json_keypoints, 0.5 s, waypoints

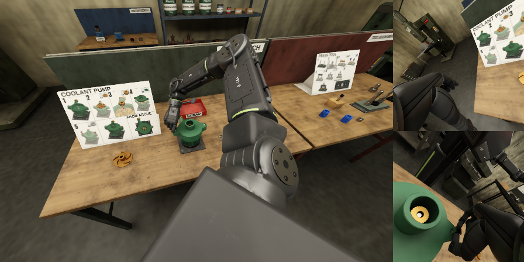R 440 -366 124, 12 14 -98, -45 89 7, 6, tips 15 25 90, 16 50 92, 5 38 52, -9 36 47, -18 35 43. L 560 102 305, 0 0 -100, -100 0 0, 81, tips 13 10 103, 18 -89 104, 3 -90 105, -11 -90 102, -24 -88 86. Base. Head -56 48. Camera 100 -67 598, 38 -56 -74, -83 -56 0
{"right": {"points": [424.6, -383.3, 242.2, 445.4, -378.1, 123.4, 433.7, -354.8, 125.3], "thumb": [15.3, 25.3, 90.2], "index": [16.2, 50.0, 91.6], "middle": [5.4, 38.2, 52.4], "ring": [-8.7, 36.0, 47.2], "little": [-18.3, 35.4, 42.9]}, "left": {"points": [559.9, 102.0, 424.8, 509.4, 102.2, 304.9, 610.0, 102.2, 304.7], "thumb": [12.6, 10.3, 103.3], "index": [17.7, -89.1, 104.2], "middle": [3.3, -89.6, 105.2], "ring": [-10.6, -90.1, 102.1], "little": [-23.7, -87.9, 85.7]}, "base": [0.0, 0.0, 0.000], "head": [-0.970, 0.830]}

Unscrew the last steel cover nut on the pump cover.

{"right": {"points": [425.6, -377.6, 242.9, 442.7, -383.3, 123.1, 438.1, -350.8, 125.4], "thumb": [15.0, 19.9, 90.5], "index": [16.1, 54.6, 92.2], "middle": [5.5, 38.3, 52.3], "ring": [-8.2, 34.5, 47.1], "little": [-18.0, 35.5, 43.0]}, "left": {"points": [559.5, 101.8, 425.1, 508.9, 102.1, 305.3, 609.5, 102.1, 305.0]}, "base": [0.0, -0.1, 0.000], "head": [-0.969, 0.830]}
